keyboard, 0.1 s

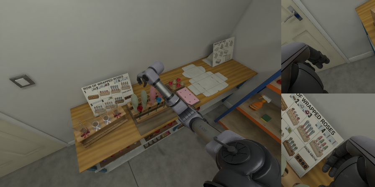R 14 601 557, 4 100 -2, -69 4 72, 23, tips 15 28 124, 22 66 125, 5 66 125, -11 40 66, -27 38 59. L -474 691 -131, 0 100 0, 74 0 -67, 96, tips 15 12 123, 26 -105 124, 5 -106 125, -16 -106 122, -40 -102 103. Base. Head -48 52. Camera 944, 0 79 62, 100 0 0

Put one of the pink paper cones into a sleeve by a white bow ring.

R> d19 w8 e1 x1
